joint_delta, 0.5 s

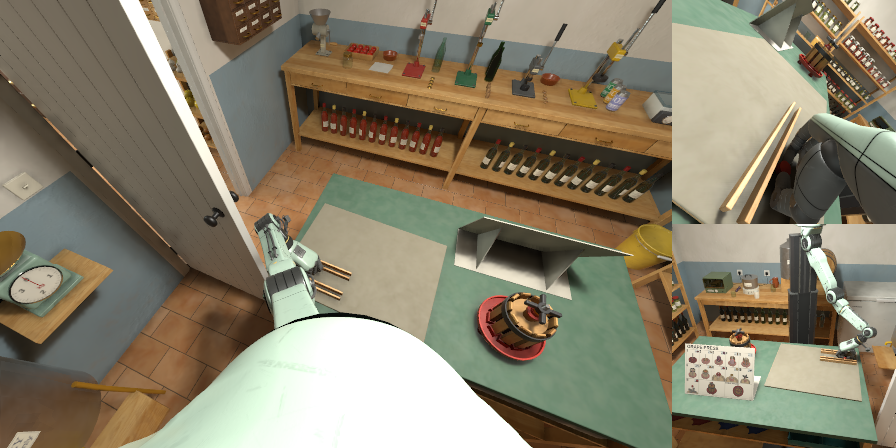R joints -25 36 36 -23 -102 135, 566 127 10, -8 3 -100, -35 -94 0, 5, tips 22 38 128, 24 72 130, 8 52 83, -13 49 74. Torso joints 843. Base. Camera 104 2 944, 59 2 -80, 3 -100 0

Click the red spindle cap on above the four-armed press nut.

R500486546497471487495t502513495i502487494m500501494r500502495 B500500500
